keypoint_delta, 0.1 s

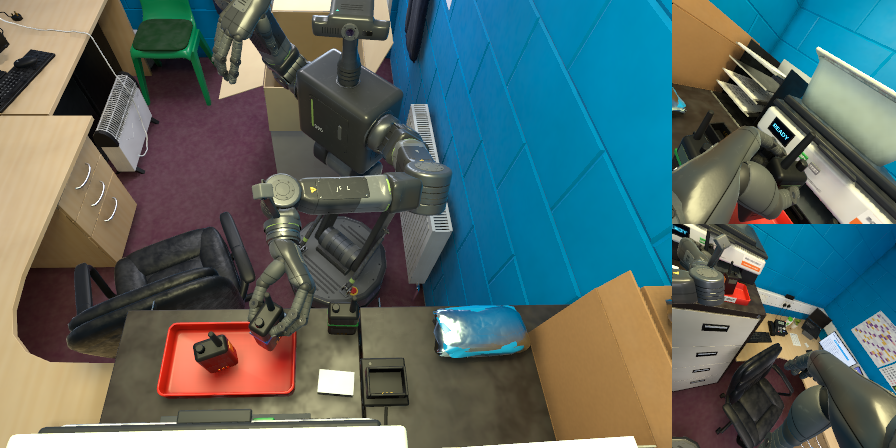R -158 536 706, 0 100 0, -69 0 -72, 96, tips 15 -12 123, 21 106 124, 4 106 125, -13 107 122, -28 104 102. L -97 629 198, -49 26 -83, -85 6 52, 28, tips 15 -25 124, 20 -68 125, 4 -67 125, -13 -66 122, -28 -65 109. Camera 796, 2 85 52, 100 -2 0

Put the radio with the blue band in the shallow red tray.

R500500501500500499500500499 L483537475511497493486499508t500468488i500520494m501508498r500504498l500501500
